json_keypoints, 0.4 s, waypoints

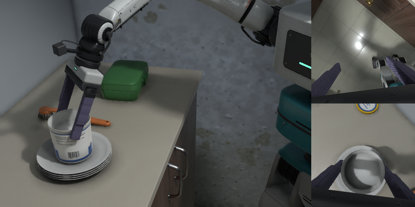R 634 -347 126, 42 0 -91, 0 -100 0, 108. L 420 335 301, 0 0 -100, 0 -100 0, 128. Camera 850 528 669, -42 -76 -49, -87 49 -3
{"right": {"points": [584.4, -347.2, 234.9, 634.5, -283.1, 125.9, 634.3, -411.5, 125.8]}, "left": {"points": [419.5, 334.8, 420.7, 419.6, 261.1, 300.5, 419.5, 409.1, 300.9]}}

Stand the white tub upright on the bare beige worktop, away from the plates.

{"right": {"points": [584.0, -347.3, 263.6, 634.3, -285.4, 154.6, 634.0, -409.4, 154.5]}, "left": {"points": [419.2, 334.9, 420.8, 419.3, 261.3, 300.6, 419.2, 409.3, 301.0]}}
